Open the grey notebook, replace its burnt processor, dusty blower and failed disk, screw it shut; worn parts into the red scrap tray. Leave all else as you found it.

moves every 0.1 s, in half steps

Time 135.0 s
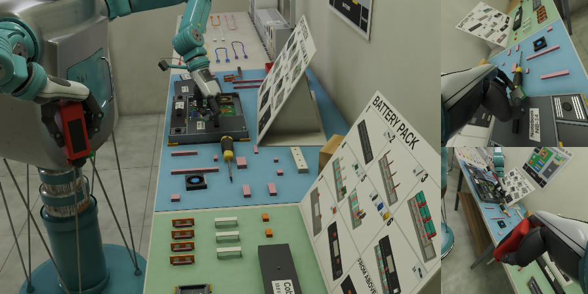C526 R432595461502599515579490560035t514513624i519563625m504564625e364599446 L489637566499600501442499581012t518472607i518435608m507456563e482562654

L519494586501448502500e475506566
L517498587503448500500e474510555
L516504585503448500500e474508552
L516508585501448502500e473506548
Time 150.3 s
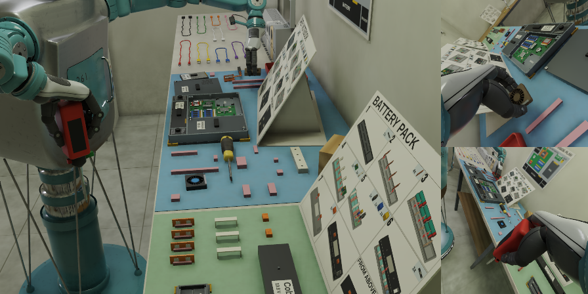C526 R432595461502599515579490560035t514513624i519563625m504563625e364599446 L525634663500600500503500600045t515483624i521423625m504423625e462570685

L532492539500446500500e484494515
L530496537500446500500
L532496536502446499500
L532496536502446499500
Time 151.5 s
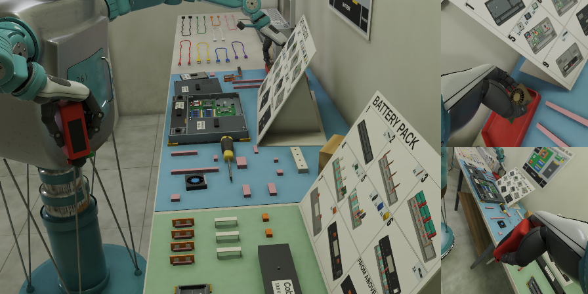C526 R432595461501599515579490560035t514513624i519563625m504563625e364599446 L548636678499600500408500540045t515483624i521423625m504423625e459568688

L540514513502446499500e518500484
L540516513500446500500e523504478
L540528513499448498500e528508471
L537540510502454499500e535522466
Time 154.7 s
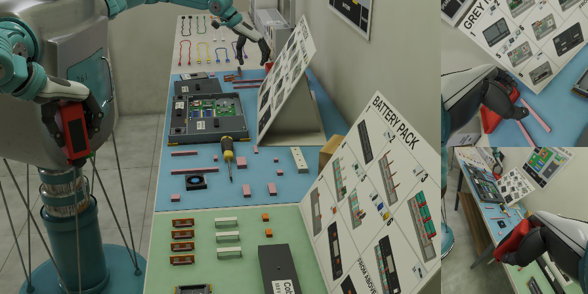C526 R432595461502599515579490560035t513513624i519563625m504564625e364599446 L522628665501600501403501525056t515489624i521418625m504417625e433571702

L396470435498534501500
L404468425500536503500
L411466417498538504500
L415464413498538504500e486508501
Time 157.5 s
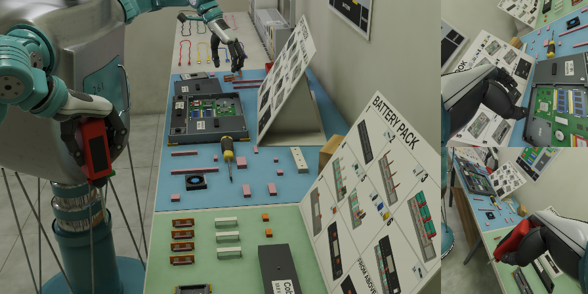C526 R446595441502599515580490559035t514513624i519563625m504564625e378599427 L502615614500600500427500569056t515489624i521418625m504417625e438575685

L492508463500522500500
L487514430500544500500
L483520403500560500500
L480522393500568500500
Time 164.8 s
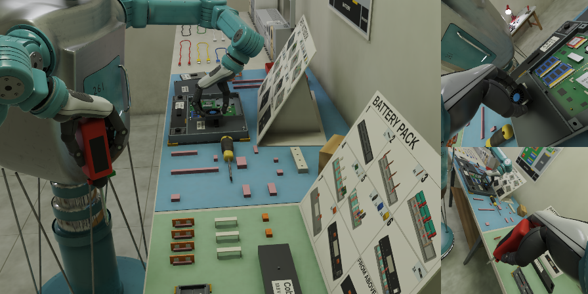C526 R446595441502599515580490559035t514513624i521563626m503564625e378599427 L492637583501600498600499507044t515483624i521424625m504423625e491580647

L517500610500502500500e454488572
L516500608e454486565
L514500609502502499500
L514500612
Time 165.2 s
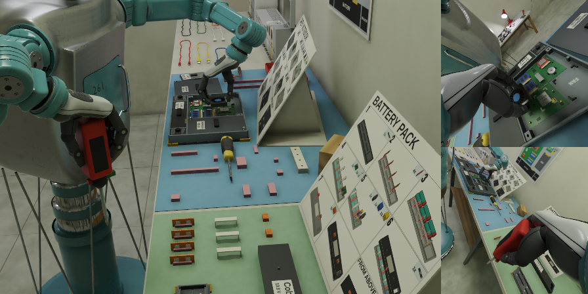C526 R446595441502599515580490559035t514513624i521563626m503564625e378599427 L495637603501600497600499506044t515483624i521423625m504423625e481577662

L515498614500502500500
L518498611
L514506589500502500500
Rt505544486 L510516563
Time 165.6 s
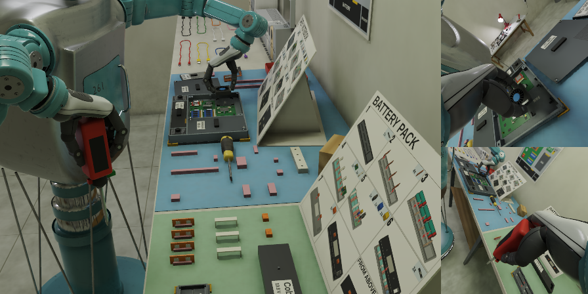C526 R446595441502599515580490559035t514513624i521563626m503564625e378599427 L499637627501600496600499505044t515483624i521424625m504423625e471576671

L507520532503502500500
L503518510
L502516499
L502514499
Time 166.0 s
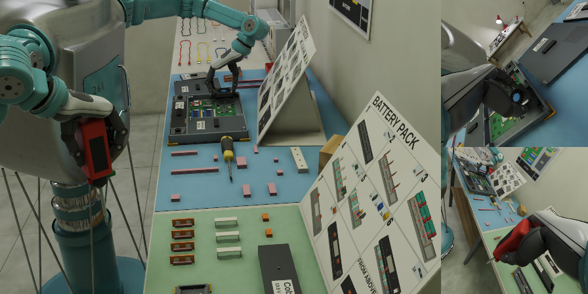C526 R446595441502599515580490559035t514513624i521563626m503564625e378599427 L500641633501600497600499504044t515483624i521424625m504423625e470576671

hold
hold
L500500500
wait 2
L500508500499498498500t500481496i500512498m500507498
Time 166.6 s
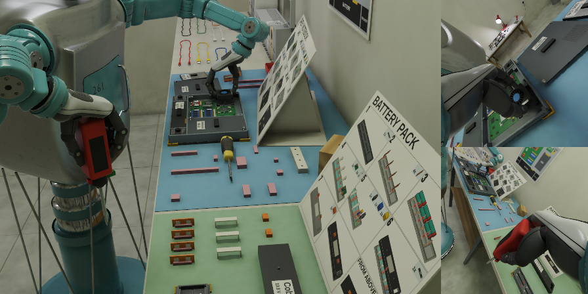C526 R446595441502599515580490559035t514513624i521563626m503564625e378599427 L500642633501600497600499504044t515483624i521424625m504423625e471577671

L500518500497498500500
L501520502
L503516500
L502510499
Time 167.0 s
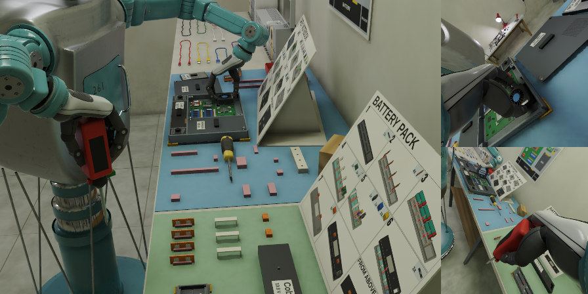C526 R446595441502599515580490559035t514513624i521563626m503564625e378599427 L500646633501600496600499505044t514483624i521424625m504423625e471578671

L502506499
L501504502
L500502503
L497502502
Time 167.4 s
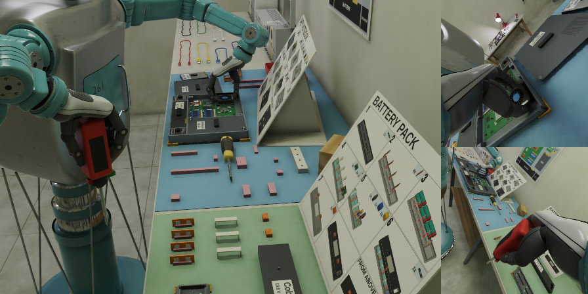C526 R446595441502599515580490559035t514513624i521563626m503564625e378599427 L500647633501600496600499505044t514483624i521424625m504423625e471578670

L496502501
L496502498
L499502496
L502502496
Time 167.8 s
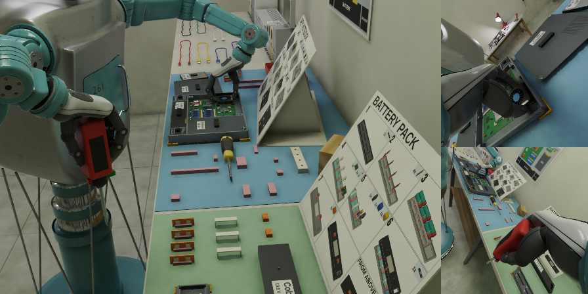C526 R446595441502599515580490559035t514513624i521563626m503564625e378599427 L500647633501600496600499505044t514483624i521424625m504423625e471578671

L503502500
L502504499
L500506500
hold
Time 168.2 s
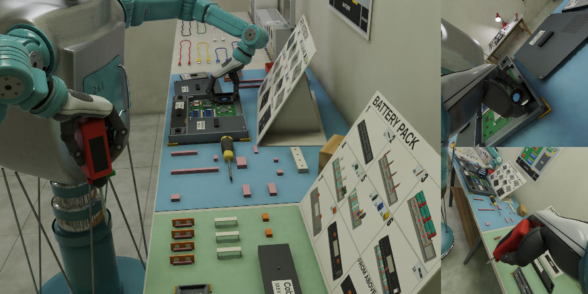C526 R446595441502599515580490559035t514513624i521563626m503564625e378599427 L500648633501600496600499505044t514483624i521424625m504423625e471579670

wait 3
Lt502481496
hold
hold
Lt501490499i500506499m500504499
Lt499500500i500501500m500501500
Lt500501500i500499500m500499500
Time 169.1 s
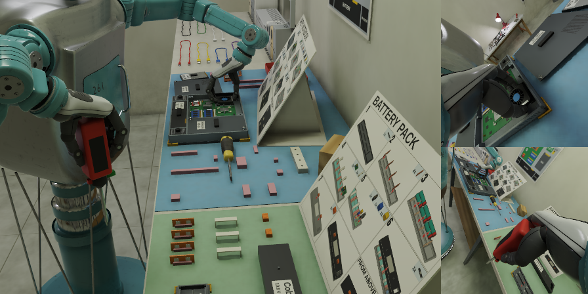C526 R446595441502599515580490559035t514513624i521563626m503564625e378599427 L500648633501600496600499505047t515485624i521423625m504423625e471579670

Lt500501500i500498500m500498500
Lt500501500i500497500m500497500
Lt500502500i500496500m500497500
Lt500503500i500495500m500496500
Li500494500m500496500
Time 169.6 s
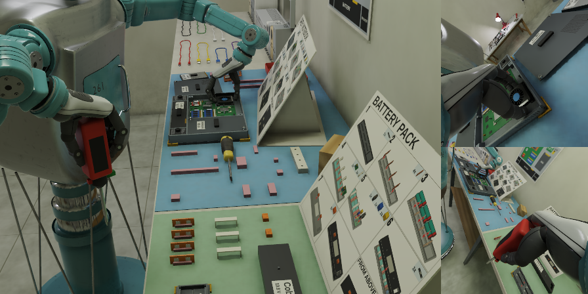C526 R446595441502599515580490559035t514513624i521563626m503564625e378599427 L500648633501600496600499505052t515488624i521422625m504420625e471579670

Lm500496500
Li500494501m500496501
Rt506544486i499472487 Li499493501
L496500501m500496501
L496496501i499492500m500496500
L497486502t500502500m500496500
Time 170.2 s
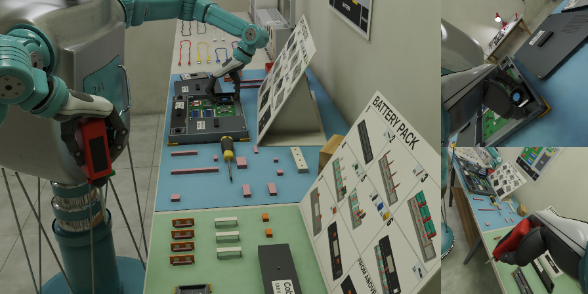C526 R446595441502599515580490559035t516513624i522563626m503564625e378599427 L501647633501600496600499505054t515488624i521421626m504417625e471578670

L496474501503500500500t500501500i500492500
L497464500506500501500i501501500m500501500e501484502
L499468498507500502500i501504500m500503500
L500482500t500499500
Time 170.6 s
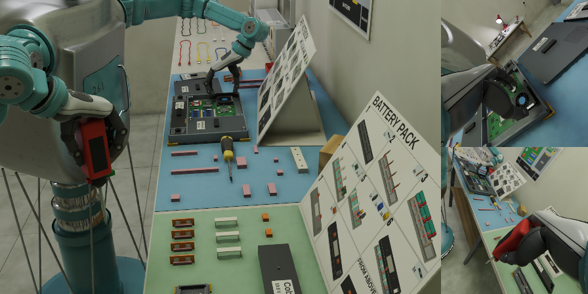C526 R446595441502599515580490559035t516513624i522563626m503564625e378599427 L500641633500600499600500505058t515489624i521416626m504416625e471576671

Li500503500
hold
Li500501500
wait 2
L500472500
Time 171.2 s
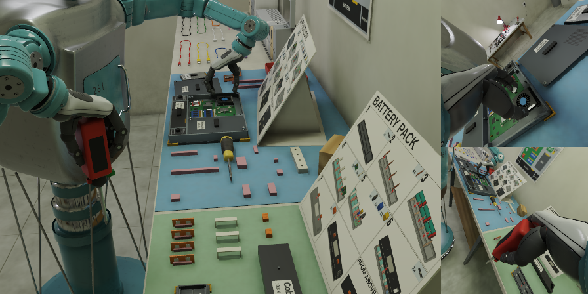C526 R446595441502599515580490559035t516513624i522563626m503564625e378599427 L500640633500600500600500505055t515488624i521418626m504418625e471576671

L500444500
L500438500
L501450502
L501472502
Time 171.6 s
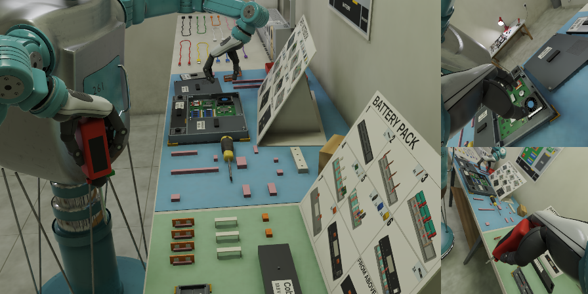C526 R446595441502599515580490559035t516513624i522563626m503563625e378599427 L500630633500600500600500505055t515488624i521418626m504418625e470573672

hold
L500500500
Rt503544486
hold
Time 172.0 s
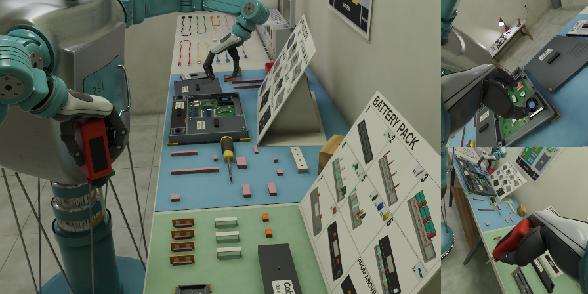C526 R446595441502599515580490559035t515513624i522563626m503564625e378599427 L500628633500600500600500505055t515488624i521418626m504418625e470573672

B498503504
B493513514
B486526529
B479538542
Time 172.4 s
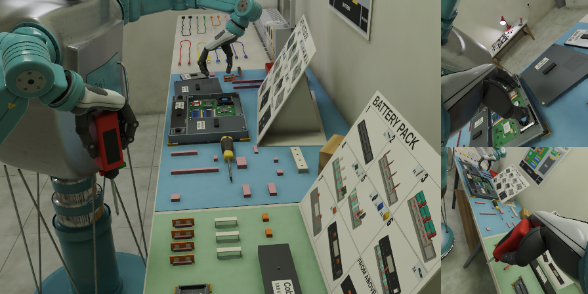C526 R450596449501599516577489563035t515513624i522563626m503564625e382599433 L495628643500600500600500509055t515488624i521418626m504418625e464573681

B474545552
B472549556
B473548555
B475543550
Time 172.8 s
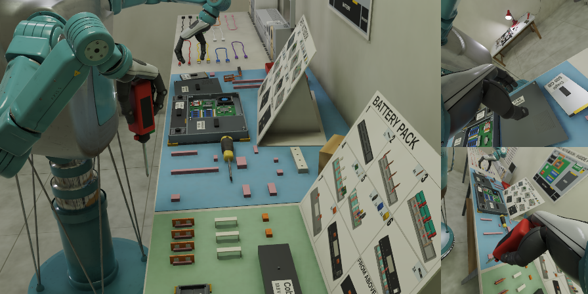C526 R460595488498599515564490576035t515513624i522563626m503564625e396599456 L470628687500600500596500527055t515488624i521418626m504418625e435573715

B480535541
B487524528
B494511513
hold
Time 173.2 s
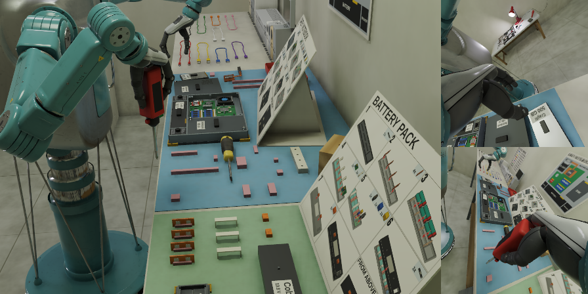C526 R462595504497599514559490580035t515513624i522563626m503564625e402599470 L457628703500600499594500534055t515488624i521418626m504418625e417573731

hold
hold
hold
hold
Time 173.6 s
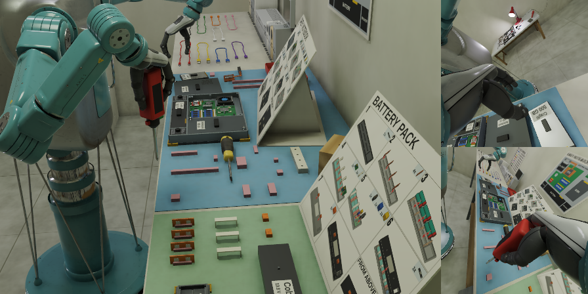C526 R463595503497599515559490580035t515513624i522563626m503564625e402599469 L458628702500600500594500534055t515488624i521418626m504418625e418573730

hold
hold
Lt500502500i499497500m500503499
Lt500508501i498490501m500517492
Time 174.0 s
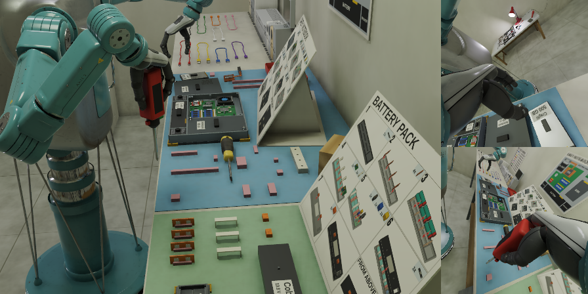C526 R463595503497599515559490580035t515513624i522563626m503564625e402599469 L458628702500600500594500534056t515489624i521416626m504420624e418573730

Lt500516500i496482500m501532475
Lt500520499i495482499m502533460
Lt501516498i496487497m501519461
Lm500506480
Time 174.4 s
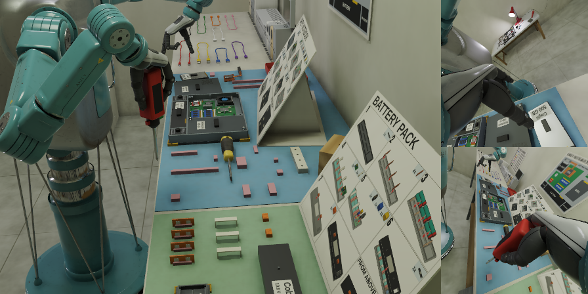C526 R463595503497599515559490580035t515513624i522563626m503564625e402599469 L458628702500600500594500534069t515511623i516396624m506456580e418573730

Lm501501491
Lm501500496
L503500500500498500500t500499500i500503501
L524504499500482500500t500493501i500508501m500500498
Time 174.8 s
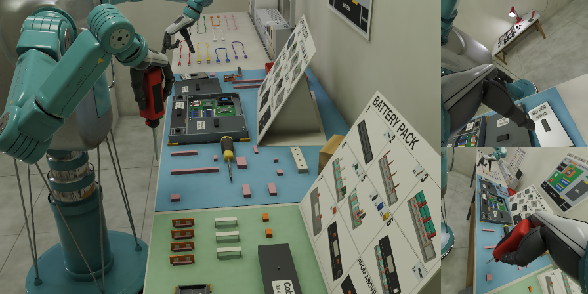C526 R463595503497599515559490580035t515513624i522563626m503564625e402599469 L458628702500600500594500534070t515512623i515396624m507456575e418573730

L553512498500460500500t500488501i500513501
L575516496500442500500t500487500
L582516496500434500500t500488495i500506498
L586516495500430500500t500488488i500507489
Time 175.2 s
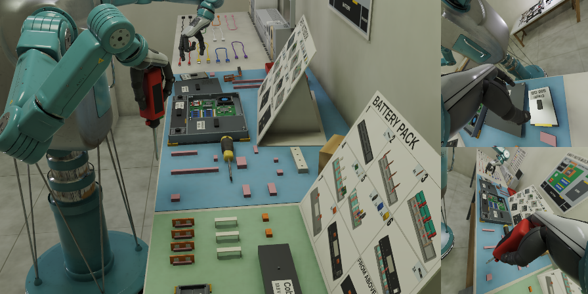C526 R463595503497599515559490580035t515513624i522563626m503564625e402599469 L474631701499600500571501571045t516494622i515411625m506456574e425575727

L591516495502430499500t500488484i500511482
L592516496500430497500t501490487i501510484
L592514499500430497500t501488493i501509492e534504479
L590516500500432497500t501490497i502510498e536504478
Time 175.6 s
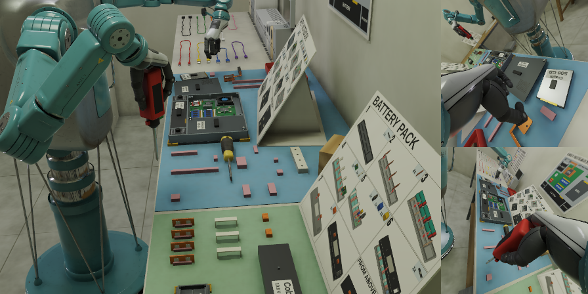C526 R463595503497599515559490580035t515513624i522563626m503564625e402599469 L493634700499600500527500596023t517480607i516426608m506456574e434577722

L589522499502434499500t500496499i501505500e534508475
L568536497502450499500i501505500
L542546499500470497500t500501500i500503500
L518536501500486497500t500499500
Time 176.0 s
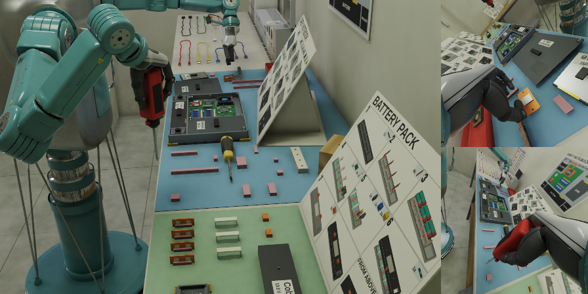C526 R463595503497599515559490580035t515513624i522563626m503564625e402599469 L505641699499600500498500600018t517477606i517432608m506456574e440581717

L506516501t501497500
Rt505544486 Lt500499500i500501500
L500500500t500497499i501504499m500500498
Lt500499500i500501500m499500500
